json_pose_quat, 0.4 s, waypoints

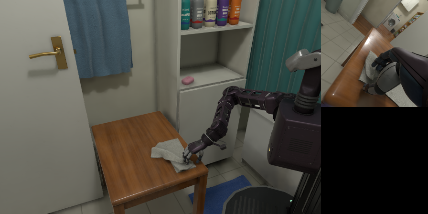R 428 9 526, 16 13 -98, 75 63 20, 43, tips 13 12 104, 18 67 106, 3 67 105, -11 67 102, -23 69 92. Camera 239 829 1299, 34 -80 -49, -92 -38 -2
{"arm": {"position": [0.428, 0.009, 0.526], "rotation": [0.043, 0.419, 0.902, 0.093], "gripper": 0.043, "thumb": [0.013, 0.012, 0.104], "index": [0.018, 0.067, 0.106], "middle": [0.003, 0.067, 0.105], "ring": [-0.011, 0.067, 0.102], "little": [-0.023, 0.069, 0.092]}}

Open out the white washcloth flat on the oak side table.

{"arm": {"position": [0.437, -0.002, 0.562], "rotation": [0.035, 0.442, 0.893, 0.077], "thumb": [0.013, 0.012, 0.105], "index": [0.018, 0.066, 0.106], "ring": [-0.010, 0.067, 0.102], "little": [-0.023, 0.068, 0.091]}}
